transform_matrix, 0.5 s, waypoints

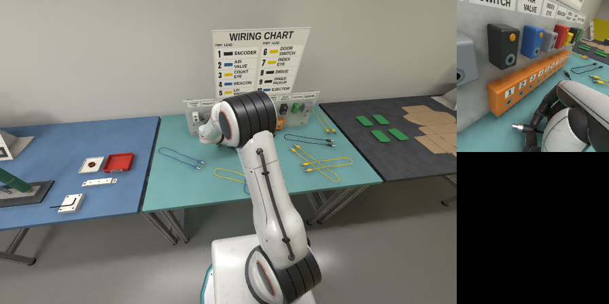R 729 70 861, 35 12 -93, 34 -94 0, 0, tips 25 50 154, 26 79 156, 10 64 89, -14 60 80, -31 59 72. Base. Head -8 49. Camera 20 147 1594, 65 -9 -75, -14 -99 0
matrix: 0.872 0.338 0.353 0.729 0.314 -0.941 0.123 0.070 0.374 0.003 -0.927 0.861; gripper: 0.000; thumb: 0.025 0.050 0.154; index: 0.026 0.079 0.156; middle: 0.010 0.064 0.089; ring: -0.014 0.060 0.080; little: -0.031 0.059 0.072
base: 0.000 0.000 0.000
head: -0.135 0.849

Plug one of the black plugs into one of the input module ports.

matrix: 0.916 0.139 0.375 0.728 0.127 -0.990 0.055 0.070 0.379 -0.003 -0.925 0.873; thumb: 0.025 0.058 0.151; index: 0.027 0.072 0.152; ring: -0.014 0.061 0.079; little: -0.030 0.059 0.072
head: -0.133 0.849
